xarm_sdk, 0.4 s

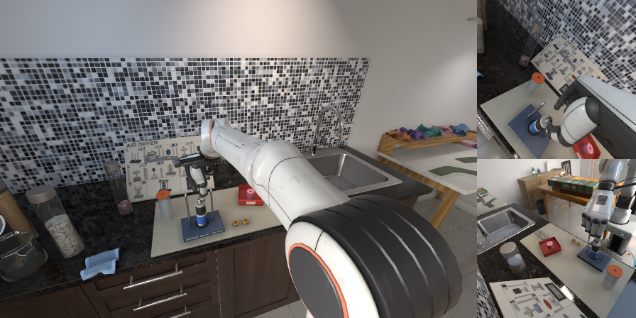R 637 145 177, 0 0 -100, 93 36 0, 25, tips 21 34 176, 22 99 178, 9 62 105, -14 57 94, -30 56 85. Camera 30 136 618, 86 -20 -46, -23 -97 0
arm.set_servo_cartesian([636.7, 145.2, 176.8, -179.9, 0.2, 111.2])
arm.set_gripper_position(159)
arm.move_thumb(21.4, 33.9, 176.1)
arm.move_index(21.6, 99.3, 177.8)
arm.move_middle(9.2, 62.0, 104.9)
arm.move_ring(-14.2, 57.1, 93.8)
arm.move_little(-29.8, 55.7, 84.6)

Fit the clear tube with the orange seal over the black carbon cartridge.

arm.set_servo_cartesian([646.0, 157.5, 210.0, -179.9, 0.2, 111.2])
arm.set_gripper_position(270)
arm.move_thumb(21.4, 22.0, 176.1)
arm.move_index(21.6, 111.3, 177.8)
arm.move_middle(8.4, 61.9, 104.5)
arm.move_ring(-14.2, 57.1, 93.9)
arm.move_little(-29.7, 55.7, 83.8)
